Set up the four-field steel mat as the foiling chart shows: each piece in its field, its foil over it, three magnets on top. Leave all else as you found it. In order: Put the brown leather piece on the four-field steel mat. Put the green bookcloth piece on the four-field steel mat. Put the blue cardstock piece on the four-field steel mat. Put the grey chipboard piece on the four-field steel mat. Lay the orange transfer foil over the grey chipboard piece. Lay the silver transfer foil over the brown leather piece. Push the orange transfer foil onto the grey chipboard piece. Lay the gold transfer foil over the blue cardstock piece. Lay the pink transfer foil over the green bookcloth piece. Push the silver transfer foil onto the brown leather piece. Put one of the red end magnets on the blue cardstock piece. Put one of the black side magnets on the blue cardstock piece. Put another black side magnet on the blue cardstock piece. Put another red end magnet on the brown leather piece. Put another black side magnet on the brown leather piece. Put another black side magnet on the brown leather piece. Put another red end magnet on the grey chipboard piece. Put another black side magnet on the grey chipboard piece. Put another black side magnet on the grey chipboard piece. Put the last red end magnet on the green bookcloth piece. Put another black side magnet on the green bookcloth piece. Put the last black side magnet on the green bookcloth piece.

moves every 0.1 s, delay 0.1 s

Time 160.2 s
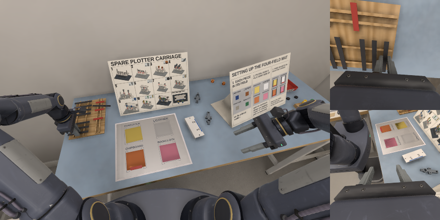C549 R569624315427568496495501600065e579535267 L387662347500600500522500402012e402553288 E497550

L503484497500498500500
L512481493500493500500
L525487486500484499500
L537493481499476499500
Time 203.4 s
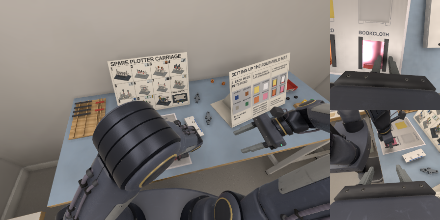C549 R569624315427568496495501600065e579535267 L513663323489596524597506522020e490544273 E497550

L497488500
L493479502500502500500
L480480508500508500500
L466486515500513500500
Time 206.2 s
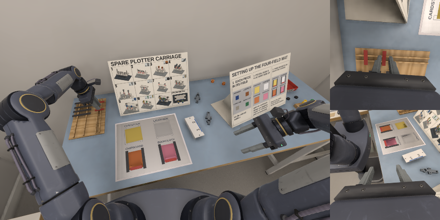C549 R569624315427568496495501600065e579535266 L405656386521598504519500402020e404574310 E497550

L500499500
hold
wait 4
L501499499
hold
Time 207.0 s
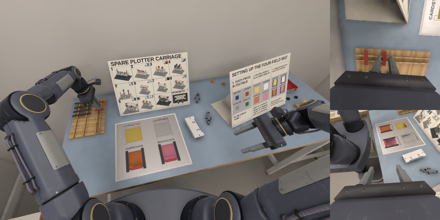C549 R569624315427568496495501600065e579535266 L405656387521598504519500402020e404574310 E497550

hold
hold
L500501498501500495500
L499503498502499491500
L497505499502498489500
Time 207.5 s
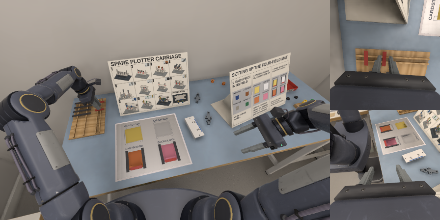C549 R569624315427568496495501600065e579535266 L405656386525597505519500402020e402575310 E497550

L499504500503498489500
L499505499503499490500
L499505499502499492500
L499507499501499495500
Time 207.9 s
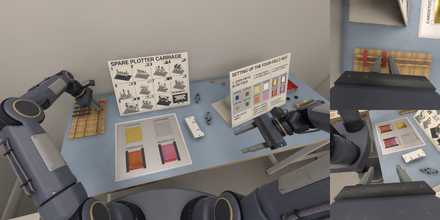C549 R569624315427568496495501600065e579535266 L405658387537592508521500402020e398579309 E497550

L501507499
L501505499
hold
hold
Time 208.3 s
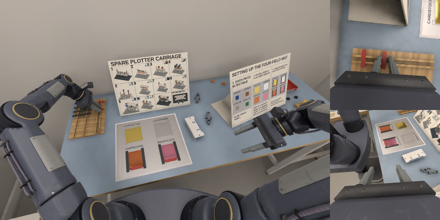C549 R569624315427568496495501600065e579535266 L405661387541591509522500402020e396581309 E497550

hold
L500499499500500500489
hold
hold
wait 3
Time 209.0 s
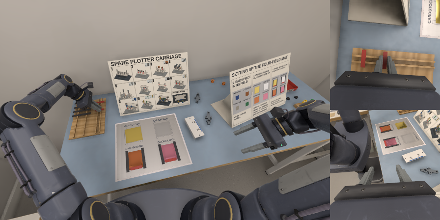C549 R569624315427568496495501600065e579535266 L405661387541591509522500402012e396581309 E497550

L501494498
L503485496
L511481490
L522485480501500500500
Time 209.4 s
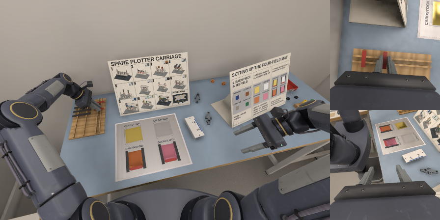C549 R569624315427568496495501600065e579535266 L407657385541591509522500402012e397577306 E497550

L534492470
L542496463501500500500
L548497459501500500500
L549497458502500500500
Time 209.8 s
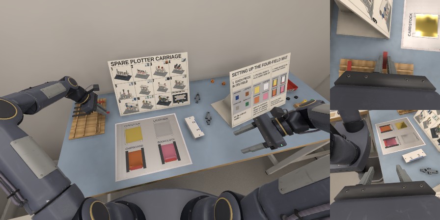C549 R569624315427568496495501600065e579535266 L423654371541591511522502403012e398563296 E497550

L548498458
L549498457501500500500
L547498457501500501500
L548498457
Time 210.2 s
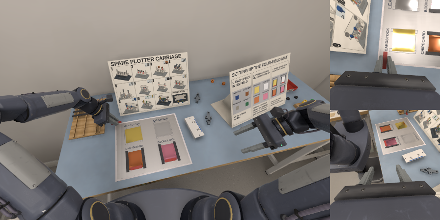C549 R569624315427568496495501600065e579535267 L443654354540591514523505403012e404552287 E497550

L545499460501501500500
L542501463
L533506470501500500500
L519512482
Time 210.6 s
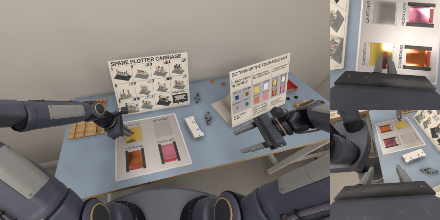C549 R569624315427568496495501600065e579535267 L459655340540591515522506403012e409546283 E497550

L508514492
L502509498
L500503499
hold
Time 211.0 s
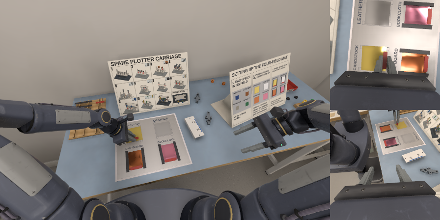C549 R569624315427568496495501600065e579535267 L462659338540591515522506403012e410547286 E497550

hold
hold
L500504499
L500509498
L500510498
